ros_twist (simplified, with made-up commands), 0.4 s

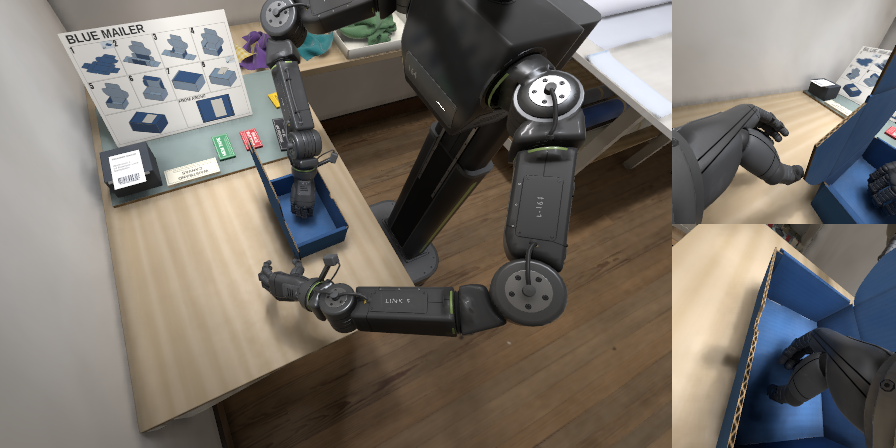R 393 -14 799, -8 -18 -98, 40 90 -20, 31, tips 13 17 104, 17 61 105, 4 61 105, -11 62 102, -23 63 92. L 534 172 913, -18 -74 -65, -97 24 -1, 44, tips 13 -11 104, 18 -68 105, 4 -68 105, -10 -68 102, -23 -70 92. Base. Camera 594 442 1597, -28 -41 -87, -90 42 9

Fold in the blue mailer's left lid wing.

right_twist: {linear: {x: 0.001, y: 0.001, z: 0.000}, angular: {x: 0.01, y: -0.01, z: 0.00}}
right_gripper: {position: 0.043}
right_thumb: {thumb_x: 0.000, thumb_y: 0.000, thumb_z: 0.000}
right_index: {index_x: 0.002, index_y: 0.000, index_z: 0.001}
right_middle: {middle_x: 0.000, middle_y: 0.000, middle_z: 0.000}
right_ring: {ring_x: 0.000, ring_y: 0.000, ring_z: 0.000}
right_little: {little_x: 0.000, little_y: 0.000, little_z: 0.000}
left_twist: {linear: {x: -0.127, y: -0.044, z: -0.015}, angular: {x: -0.02, y: 0.02, z: 0.00}}
left_gripper: {position: 0.052}
left_thumb: {thumb_x: -0.001, thumb_y: 0.015, thumb_z: 0.000}
left_index: {index_x: 0.000, index_y: -0.007, index_z: 0.000}
left_middle: {middle_x: 0.000, middle_y: -0.007, middle_z: 0.000}
left_ring: {ring_x: 0.000, ring_y: -0.009, ring_z: 0.000}
left_little: {little_x: 0.000, little_y: -0.008, little_z: 0.000}
cmd_vel: {linear: {x: 0.000, y: 0.000}, angular: {z: 0.000}}
